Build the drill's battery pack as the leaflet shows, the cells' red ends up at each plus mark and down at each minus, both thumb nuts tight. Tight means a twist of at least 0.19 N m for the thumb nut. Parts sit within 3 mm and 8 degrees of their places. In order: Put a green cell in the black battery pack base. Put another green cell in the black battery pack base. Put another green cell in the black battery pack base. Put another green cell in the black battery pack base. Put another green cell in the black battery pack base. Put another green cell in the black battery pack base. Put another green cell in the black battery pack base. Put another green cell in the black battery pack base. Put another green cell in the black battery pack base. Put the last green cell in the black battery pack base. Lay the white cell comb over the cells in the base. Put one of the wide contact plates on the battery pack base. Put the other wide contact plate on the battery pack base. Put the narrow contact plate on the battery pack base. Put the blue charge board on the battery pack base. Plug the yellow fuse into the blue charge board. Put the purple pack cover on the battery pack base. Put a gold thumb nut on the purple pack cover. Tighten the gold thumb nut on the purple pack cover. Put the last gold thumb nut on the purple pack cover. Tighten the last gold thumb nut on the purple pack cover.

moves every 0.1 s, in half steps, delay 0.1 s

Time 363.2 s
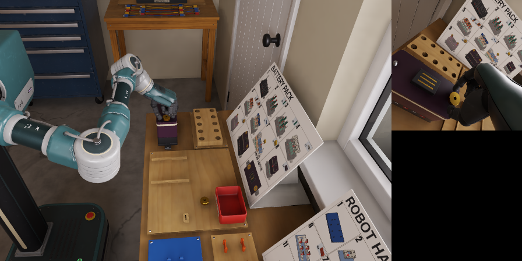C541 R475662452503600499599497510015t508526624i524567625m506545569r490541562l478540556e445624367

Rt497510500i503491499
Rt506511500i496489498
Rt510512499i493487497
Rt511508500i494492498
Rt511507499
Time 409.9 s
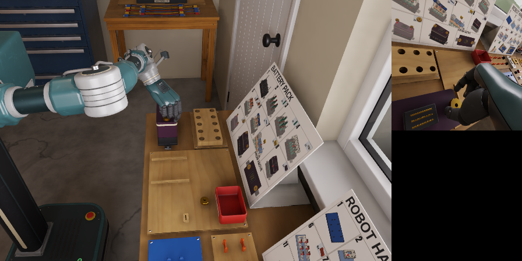C541 R479662452501600501581499441020t516521625i515570625m506544574r490540566l479539560e447594386

R498500494500516500500t491506498
R498500494500530500500t492507498
R498500494500538500500t492507498
R499500496500540500500t493507498
R498500494500540500500t495508498
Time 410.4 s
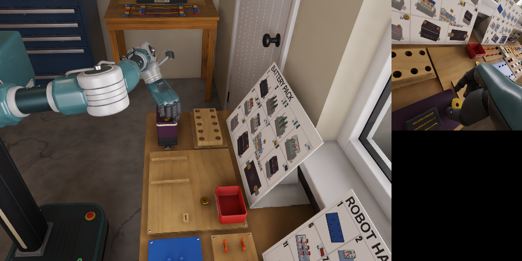C541 R478662452502600501566500425020t512522625i515570625m506544574r490540566l479539560e447596391

R498500494500540500500t497508498e497500527
R499500496500526500500t499508498
hold
R501498496500504500500t502508499
hold
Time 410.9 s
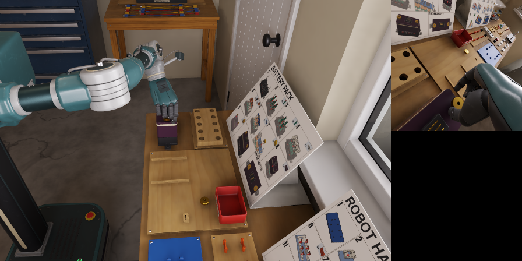C541 R478662452502600501549500413018t510524624i515570625m506544574r490540566l479539560e447596395

Rt504505500i500498500
Rt505502500i500495500
R499500498t504501500
Ri500495500
R498500501i500495500
Ri500495500
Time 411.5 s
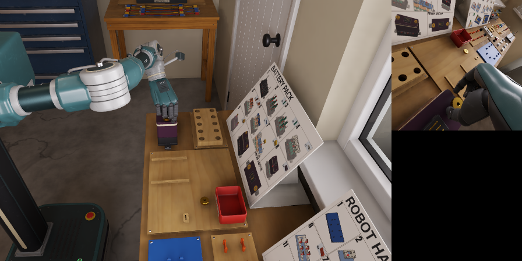C541 R479662452502600501548500412017t514522625i515565625m506544574r490540566l479539560e447596395

Ri501495500
Rt501501500i501495500
Ri501495500
Ri500495500
Ri500495500
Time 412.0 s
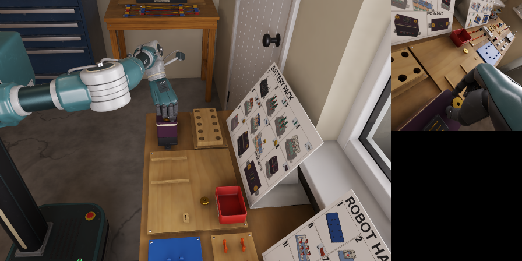C541 R478662452502600501548500412013t515523625i516557626m506544574r490540566l479539560e447596395

Ri500495500
Rt500505499i500497499
Rt501514497i502490495m500500498r500500498l500500498
Rt502522494i504482491m500500497r500500497
R498500501t501513497i502490495l501500497
